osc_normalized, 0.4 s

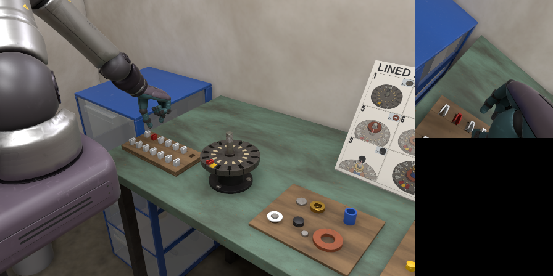R 522 280 88, 0 0 -100, 100 -2 0, 15, tips 15 25 124, 15 69 125, 7 43 74, -10 40 66, -22 39 59. Base. Camera -128 -538 592, 64 60 -48, 66 -75 -6

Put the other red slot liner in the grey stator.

[0.006, 0.039, -0.102, 0.000, 0.000, 0.000, 0.67, 0.000, 0.000, 0.000, 0.000, 0.000, 0.000, 0.000, 0.000, 0.000, 0.000, 0.000, 0.000, 0.000, 0.000, 0.000, 0.000, 0.000, 0.000]
